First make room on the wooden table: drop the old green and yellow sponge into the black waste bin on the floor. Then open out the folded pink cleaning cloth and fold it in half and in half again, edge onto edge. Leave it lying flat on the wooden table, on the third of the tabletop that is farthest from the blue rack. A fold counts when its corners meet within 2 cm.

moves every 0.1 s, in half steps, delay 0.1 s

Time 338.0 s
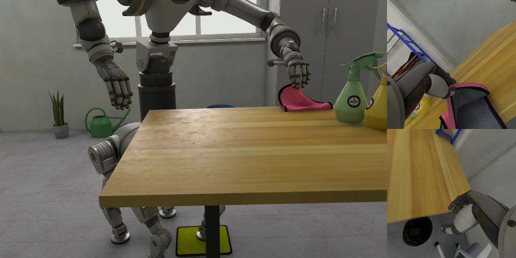C517 R449542462496600504570505428037t513515605i518564606m503564605r489565602l477566592e420421482 L583546525496585448507552585000t514468605i519459605m506460606r490462602l477460592e589490638

L494490474514508499500
L493490476516508500500
L497486473517508498500
L486490467520512497500
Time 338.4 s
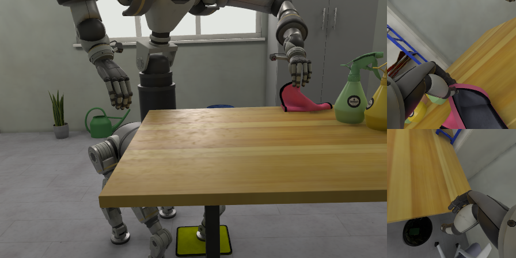C517 R449542462496600504570505428037t513515605i518564606m503564605r489565602l477566592e420421482 L582544519494591458513542590000t514468605i519459605m506460606r490462602l477460592e595475625

L480490457524516493500
L477492455528520491500
L474494456527524488500
L470500460527524488500
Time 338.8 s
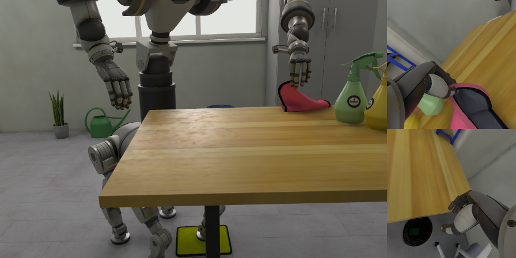C517 R449542462496600504570505428037t513515605i518564606m503564605r489565602l477566592e420421482 L577543510496597477528524593000t514468605i519459605m506460606r490462602l477460592e595460605

L467504461526524487500
L464506462526524487500
L463506463525524489500
L465506464525524489500
